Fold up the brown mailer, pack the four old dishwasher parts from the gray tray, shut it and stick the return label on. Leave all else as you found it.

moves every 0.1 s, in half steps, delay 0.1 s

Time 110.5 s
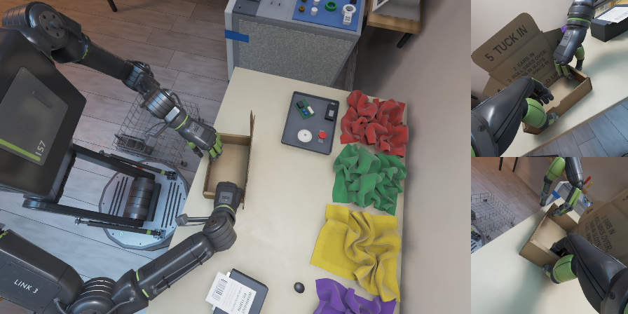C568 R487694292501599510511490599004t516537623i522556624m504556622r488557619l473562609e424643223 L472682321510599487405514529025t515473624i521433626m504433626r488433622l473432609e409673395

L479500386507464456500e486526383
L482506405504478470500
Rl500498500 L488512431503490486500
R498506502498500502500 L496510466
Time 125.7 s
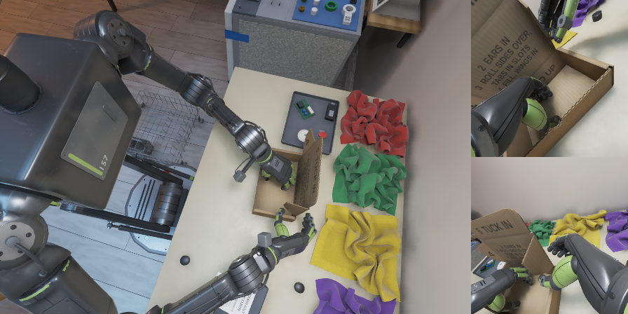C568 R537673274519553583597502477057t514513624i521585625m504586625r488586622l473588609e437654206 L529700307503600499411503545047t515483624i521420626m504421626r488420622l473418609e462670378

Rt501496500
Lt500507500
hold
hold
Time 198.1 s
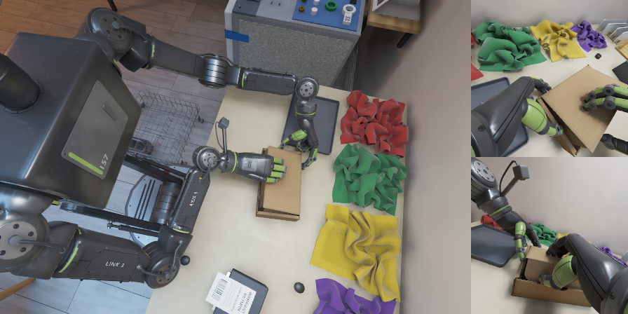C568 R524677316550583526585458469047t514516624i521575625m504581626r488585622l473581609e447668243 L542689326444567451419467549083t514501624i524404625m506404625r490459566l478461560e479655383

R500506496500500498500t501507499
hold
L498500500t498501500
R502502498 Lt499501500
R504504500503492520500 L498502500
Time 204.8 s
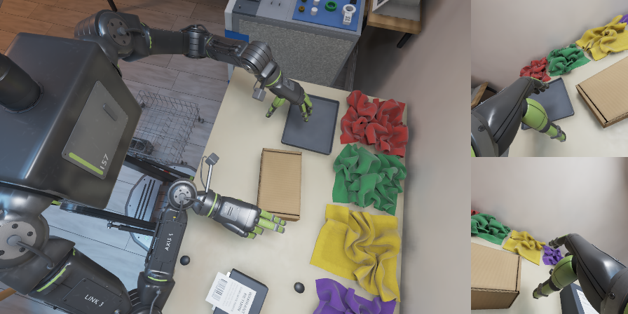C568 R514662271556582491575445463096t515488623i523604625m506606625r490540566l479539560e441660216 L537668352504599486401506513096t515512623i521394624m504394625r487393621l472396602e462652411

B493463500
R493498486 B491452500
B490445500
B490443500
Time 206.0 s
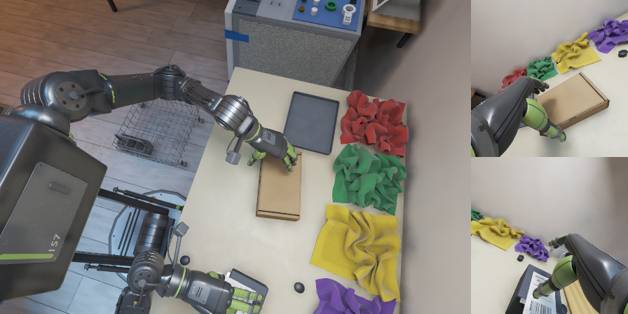C568 R499662231556582491575445463096t515488623i523604625m506606625r490540566l479539560e426660177 L522667312504599486401506513096t515512623i521394624m504394625r487393621l472396602e446652371

hold
hold
hold
hold
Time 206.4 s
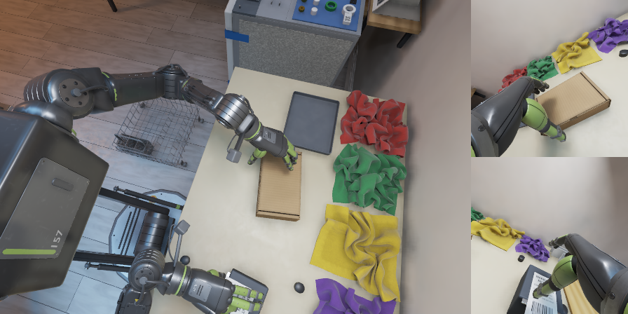C568 R499662231556582491575445463096t515488623i523604625m506606625r490540566l479539560e426660176 L522667312504599486401506513096t515512623i521394624m504394625r487393621l472396602e447652371

hold
R498498500 L498498500
hold
hold
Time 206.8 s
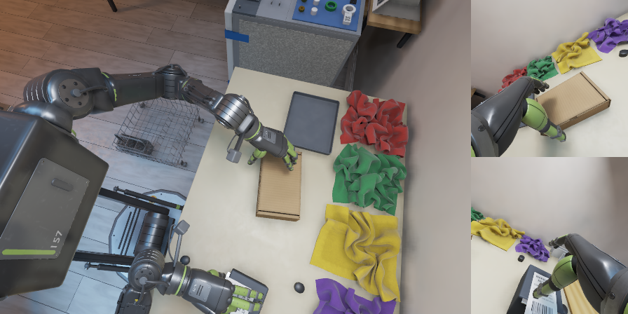C568 R499662231556582491575445463096t515488623i523604625m506606625r490540566l479539560e426660176 L522668312504599486401506513096t515512623i521394624m504394625r487393621l472396602e447652371

hold
hold
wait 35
Re496506506
R498498500e477526521
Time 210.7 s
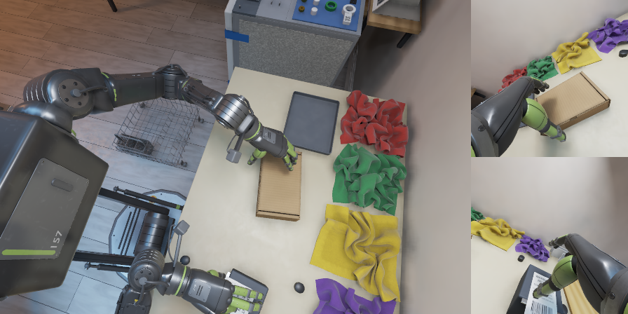C568 R499662231556582491575445463096t515488623i523604625m506606625r490540567l479539560e426660176 L522667312504599486401506513096t515512623i521394624m504394625r487393621l472396602e447652371

Re462544536
Re453550545
R496500500e453548551
Re452544557
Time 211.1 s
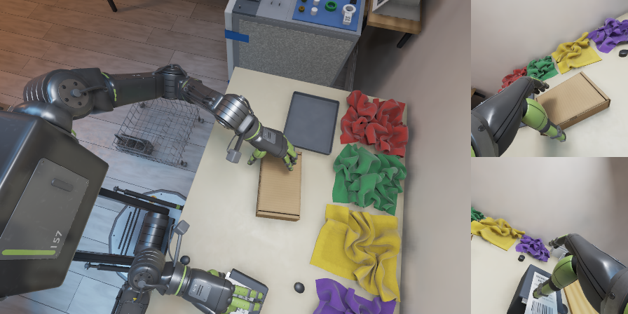C568 R499662231556582491575445463096t515488623i523604625m506606625r490540566l479539560e419668183 L522667312504599486401506513096t515512623i521394624m504394625r487393621l472396602e447652371

R498498500500500500500e452540563
Re454534565
Re469522544
R498500498
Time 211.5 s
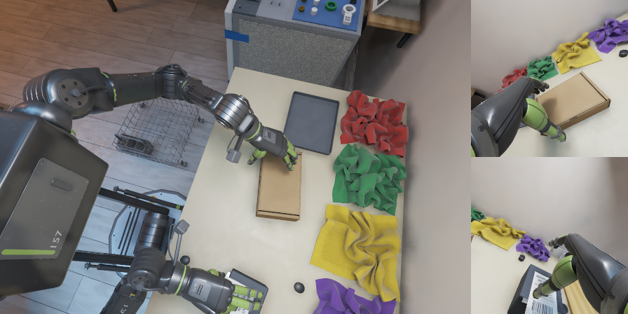C568 R499662231556582491575445463096t515488623i523604625m506606625r490540566l479539560e409677196 L522667312504599486401506513096t515512623i521394624m504394625r487393621l472396602e447652371

hold
R498498498
hold
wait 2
R488502501498502498500t500517501i500489500m500488500 L511502519t500496501i500505501m500505500r500506500l500503502
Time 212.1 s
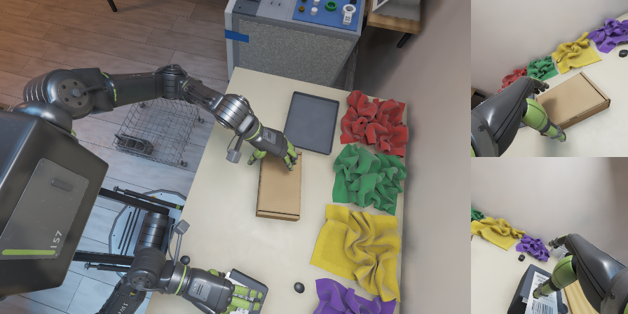C568 R499662231556582490575445463096t515488623i523604625m506606625r490540566l479539560e407678198 L522667312504599486401506513096t515512623i521394624m504394625r487393621l472396602e447652371

R480506503494504494500 L523508540
R470510504493508491500t500514501i500489500m500488500 L536512562t500492501i500507501m500504500r500505500l500503502
R462514505491510491500t500513500i500489500m500488500 L543516573500498500500i500505500m500505500r500505500l501504502
R459514507489510491500t500514500i500488500m500488500 L542514567
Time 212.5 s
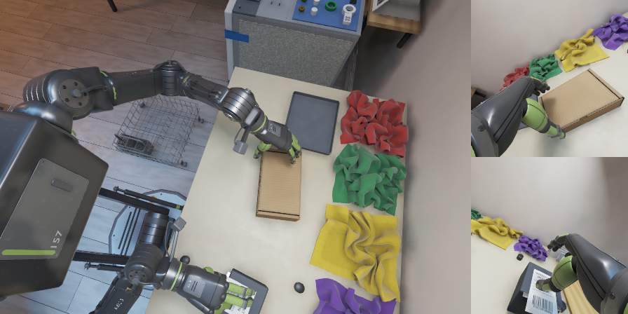C568 R496664231559580486571441462074t515504624i523592625m506594625r490540566l479539560e403679199 L527670320504599486401505513092t515507624i521400625m504398625r487399621l472399604e445650374

R460514505489510489500t500513500i500489500m500488500 L531510550i500499500m499500500
R460516503489510489500t500510500i500488500m500488500 L516502525t500494501i500503501m500501500
R460516503489510489500t500502500i500490500m500488500 L504498506t500499500i500501500m500502500
R460516505489510489500t500502500i500494500m500495500 Lt500501500
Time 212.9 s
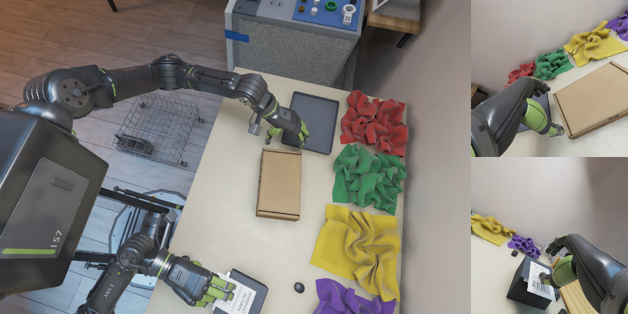C568 R487667232563573475564433462043t515520625i523577626m506578625r490540566l479539560e395680200 L534672331503599486401505513084t515502625i521403626m504401625r487403621l472402606e445648377

R460514505489512491500t500499500i500499500
R462516505489512491500t500507499i500496499m500497499r500500499l500500499 Li500499500
R464516506491510489500t500503500i500499500m500498500e480500503
R464520506489510489500t500507499i500496499m500496499e482500501
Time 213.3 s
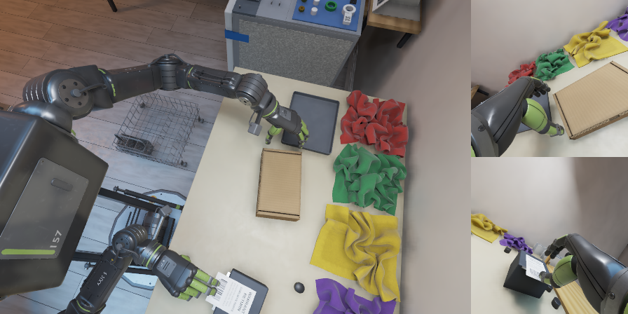C568 R479670233565566463555425463034t515522624i523570625m506572625r490540566l478539560e388681202 L534672331504599486401505512084t515502625i521404625m504403625r487403621l473402606e445648377

R466524504489512489500t500499500i500501500m500500501l501500500
R476530502489510489500
R488532499491508491500m500501500
R496530498492508493500
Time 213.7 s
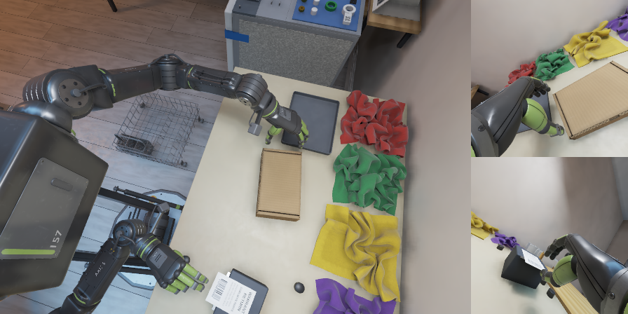C568 R473676234567556452545417467031t515524624i523569625m506570626r490540566l479539559e384681203 L534672331504599486401505512084t515503625i521404626m504403625r487403621l473402606e445648377

R500524498496506496500
R500512498498502498500
hold
hold
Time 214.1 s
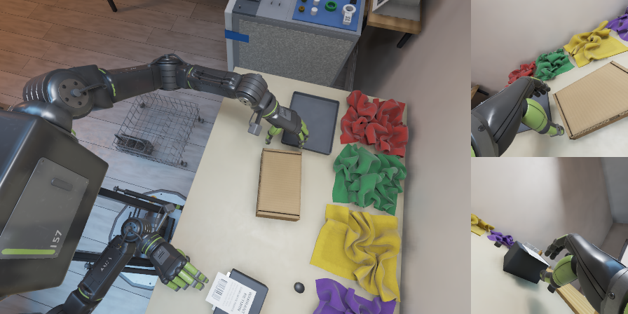C568 R473681234567553448541415468031t515523624i523570625m506570625r490540566l479539559e385681204 L534672331504599486401505512084t515503625i521404626m504403625r487403621l473402606e445648377

hold
R511502493
R523504487
R535506480
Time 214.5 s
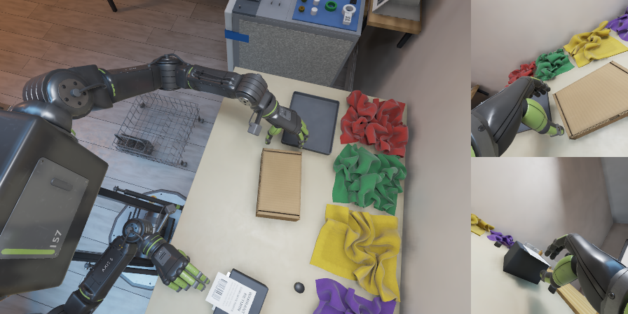C568 R474681233567553448541415468031t515523624i523570625m506570625r490540566l479539559e385681204 L534672331504599486401505512084t515503625i521404626m504403625r487403621l473402606e445648377

R544506477
R539502481
R527500486
R513498491
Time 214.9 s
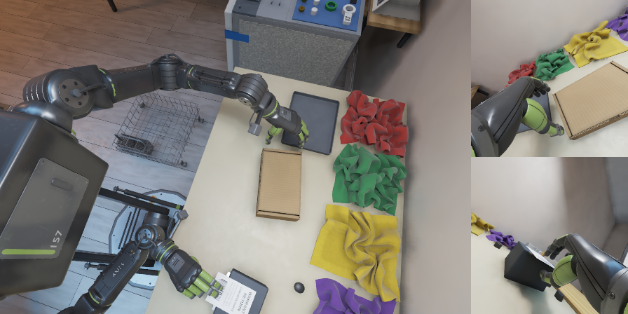C568 R483682229567553448542415468031t515523624i523570625m506570625r490540566l479539559e390681203 L534672331504599486401505512084t515503625i521404626m504403625r487403621l473402606e445648377

hold
R498498498
hold
Rt500505500i500496500m500496500
hold
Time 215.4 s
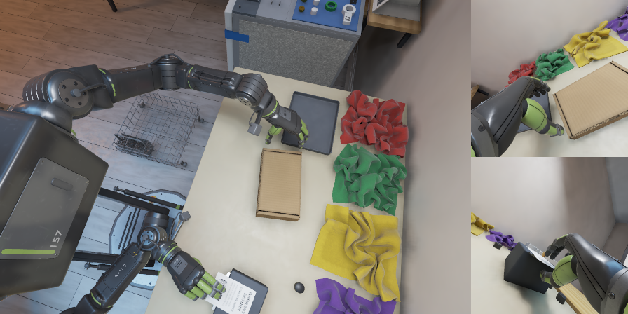C568 R484682228567553448542415468029t515525624i523569625m506569625r490540566l479539559e391681202 L534672331504599486401505512084t515503625i521404626m504403625r487403621l473402606e445648377

Ri500496500m500496500
Rt500503500i500496500m500496500
Rt500503500i500496500m500496500
Rt500503500i500496500m500496500
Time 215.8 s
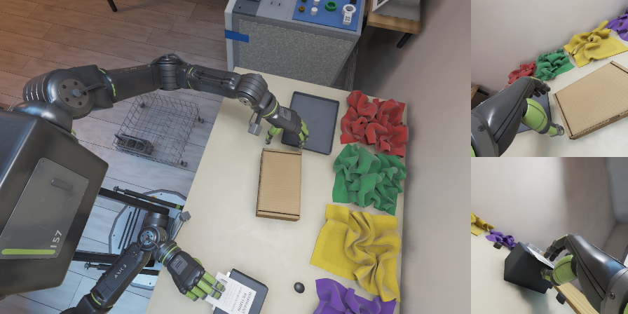C568 R484682228567553448542415468020t515529624i523564625m506564625r490540566l479539559e391681202 L534672331504599486401505512084t515503625i521404626m504403625r487403621l473402606e445648377

Rt500503500i500496500m500496500
Rt500503500i500496500m500496500
Rt500504500i500496500m500496500
Ri500495500m500496500
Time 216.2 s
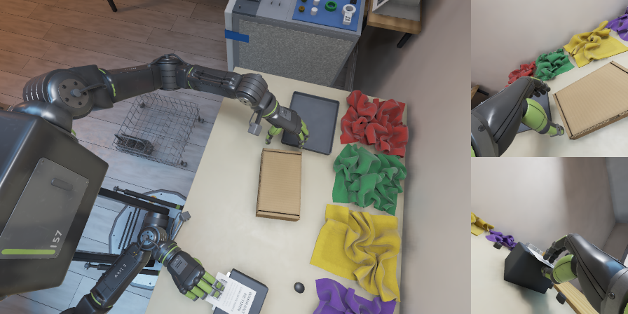C568 R484682228567553448542415468011t515533624i523559625m506559625r490540566l479539559e391681202 L534672331504599486401505512084t515503625i521404626m504403625r487403621l473402606e445648377

Rt500504500i500495500m500496500
Rt499504500i500495500m500495500
Rt499504500i500501500m500495500
Rt500505500m500500499
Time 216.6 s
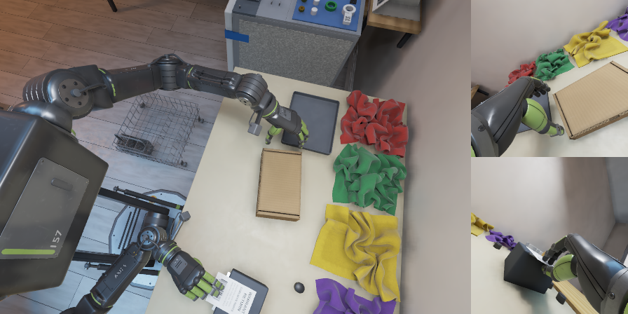C568 R484682228567552448541415468004t515536625i524555626m506555626r490540566l479539559e391681202 L534672331504599486401505512084t515503625i521404626m504403625r487403621l473402606e445648377

Rt500504498i499495498m500497498
Rt501507497i499493498m500495497r500501498l500501499
Rt501506497i499492498m500493497r500500497l500500498
Rt501507498r500500497l500500497
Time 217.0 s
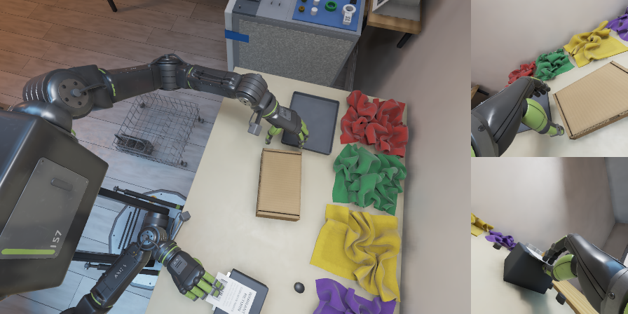C568 R484682228567552448541415468001t515539623i524555626m507555625r490540565l479539558e391681202 L534672331504599486401505512084t515503625i521404626m504403625r487403621l473402606e445648377

Rt500507498m499493497r500500497l500500498
Rt500509497i498493497m499493497r500500497l501501498
Rt501509497i498492497m499492497l501501498
Rt501510496m499492496r500501497l500501498
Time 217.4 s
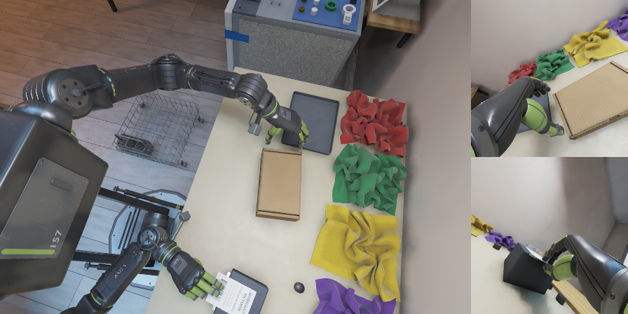C568 R484682228568552448541415468000t515540623i524554626m506555625r490540561l479540555e391681202 L534672331504599486401505512084t515503625i521404626m504403625r487403621l473402606e445648377

Rt501511496i498491497l500500498
Rt502512496m499491496r500501498l500501498
Rt502512495i498490496r500501498l500501498
hold
